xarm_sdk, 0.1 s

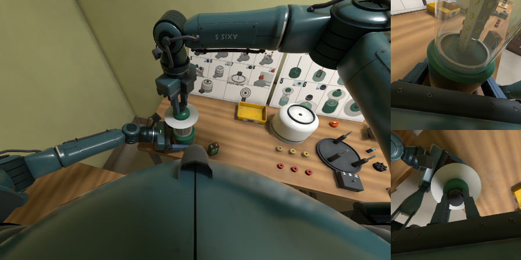R 435 48 210, 0 0 -100, 80 -60 0, 28. L 436 43 24, 17 -91 -38, -98 -18 0, 90. Base. Head 0 55. Camera 101 0 551, 57 0 -82, 0 -100 0
right.set_servo_cartesian([434.9, 47.8, 210.3, 180.0, -0.3, 53.3])
right.set_gripper_position(216)
left.set_servo_cartesian([435.6, 43.4, 24.5, -179.8, -67.9, -79.5])
left.set_gripper_position(697)
base.move(0.0, 0.0, 0.0)
head.move(0.0, 55.0)

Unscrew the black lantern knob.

right.set_servo_cartesian([434.9, 47.8, 213.3, 180.0, -0.3, 55.8])
right.set_gripper_position(0)
left.set_servo_cartesian([435.7, 43.1, 24.4, -180.2, -67.9, -79.3])
left.set_gripper_position(620)
